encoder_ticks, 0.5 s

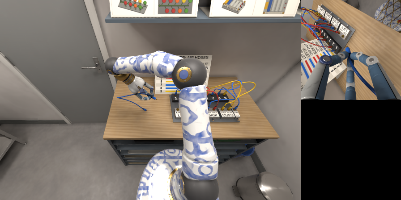R joints -2 42 55 86 -54 103 -29, 470 157 232, 2 -60 -80, -4 80 -60, 5, tips 0 -15 148, 8 3 146, -7 3 148. Torso joints 596. Base. Head 0 50. Camera 17 151 736, 64 0 -77, 0 -100 0
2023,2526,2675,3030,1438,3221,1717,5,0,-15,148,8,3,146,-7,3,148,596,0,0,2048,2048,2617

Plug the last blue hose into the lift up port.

1955,2482,2594,2773,1533,3293,1571,0,0,-12,147,4,0,144,-3,0,146,597,0,0,2048,2048,2617
